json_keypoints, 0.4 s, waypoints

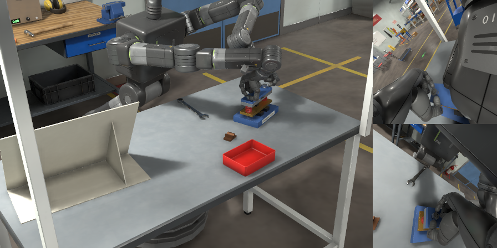R 566 -60 102, 0 0 -100, -91 42 0, 13, tips 18 28 106, 18 67 108, 6 44 74, -9 41 66, -21 39 59. L 563 65 101, 0 0 -100, -81 -58 0, 13, tips 18 -27 107, 17 -67 108, 6 -44 74, -10 -40 66, -22 -39 59. Base. Camera 1408 -1533 909, -54 69 -47, 80 60 -4
{"right": {"points": [566.0, -60.2, 221.7, 580.6, -66.9, 101.7, 550.9, -53.3, 101.8], "thumb": [17.6, 27.6, 106.4], "index": [17.6, 66.8, 107.5], "middle": [6.3, 43.6, 74.2], "ring": [-9.5, 40.5, 66.0], "little": [-21.1, 38.8, 59.2]}, "left": {"points": [562.4, 64.7, 221.5, 549.0, 55.2, 101.4, 576.0, 74.4, 101.5], "thumb": [17.8, -27.0, 106.6], "index": [17.4, -66.5, 107.7], "middle": [6.2, -43.5, 74.0], "ring": [-9.7, -40.1, 65.6], "little": [-21.6, -39.4, 59.5]}, "base": [0.0, 0.0, 0.000]}

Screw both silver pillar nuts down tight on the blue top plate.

{"right": {"points": [566.0, -60.0, 221.7, 577.3, -65.2, 101.7, 554.3, -54.7, 101.8], "thumb": [17.6, 32.6, 106.4], "index": [18.6, 60.7, 107.6], "middle": [6.3, 43.6, 74.3], "ring": [-9.5, 40.6, 66.0], "little": [-21.0, 38.8, 59.2]}, "left": {"points": [562.4, 64.6, 221.4, 551.9, 57.2, 101.4, 572.9, 72.1, 101.4], "thumb": [17.8, -32.0, 106.6], "index": [18.7, -60.4, 107.8], "middle": [6.2, -43.6, 74.2], "ring": [-9.7, -40.0, 65.5], "little": [-21.4, -39.4, 59.5]}, "base": [0.2, 0.0, 0.000]}
